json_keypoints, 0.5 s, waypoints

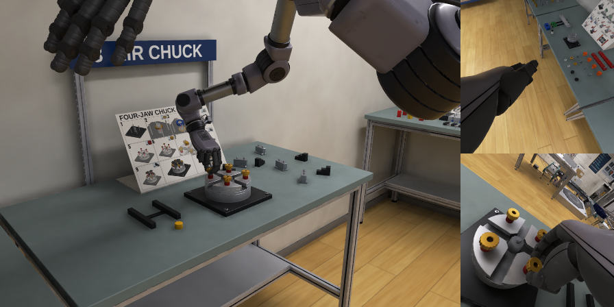R 226 -430 955, 0 -1 -100, -45 89 -1, 20, tips 15 28 124, 22 64 125, 5 62 125, -12 43 56, -28 41 51. L 447 331 1402, -6 -50 -87, -78 -52 35, 29, tips 55 -104 74, 30 -143 97, 5 -154 102, -20 -144 98, -44 -120 88. Base. Camera 452 823 1410, -22 -93 -30, -97 23 1
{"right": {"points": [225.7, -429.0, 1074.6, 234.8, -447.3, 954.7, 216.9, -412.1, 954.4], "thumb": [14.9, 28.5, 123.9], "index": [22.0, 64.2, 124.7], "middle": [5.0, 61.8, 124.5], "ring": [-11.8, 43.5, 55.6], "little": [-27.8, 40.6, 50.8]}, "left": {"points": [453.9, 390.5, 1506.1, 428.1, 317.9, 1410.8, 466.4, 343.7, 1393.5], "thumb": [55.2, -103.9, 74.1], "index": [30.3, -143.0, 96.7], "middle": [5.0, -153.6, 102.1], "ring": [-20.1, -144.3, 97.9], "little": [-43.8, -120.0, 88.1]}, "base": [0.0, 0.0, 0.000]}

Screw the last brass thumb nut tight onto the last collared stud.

{"right": {"points": [225.8, -427.2, 1074.6, 221.2, -439.5, 954.6, 231.4, -416.0, 954.5], "thumb": [16.8, 48.3, 117.5], "index": [21.0, 56.0, 122.3], "middle": [5.0, 51.6, 120.1], "ring": [-11.6, 42.8, 56.0], "little": [-27.4, 39.8, 50.7]}, "left": {"points": [453.0, 391.0, 1505.4, 427.3, 318.5, 1410.0, 465.4, 344.3, 1392.8], "thumb": [55.2, -103.9, 74.2], "index": [30.7, -142.6, 97.5], "middle": [5.0, -153.3, 102.3], "ring": [-19.9, -144.2, 98.2], "little": [-43.8, -120.6, 87.0]}, "base": [-0.3, -0.2, 0.000]}
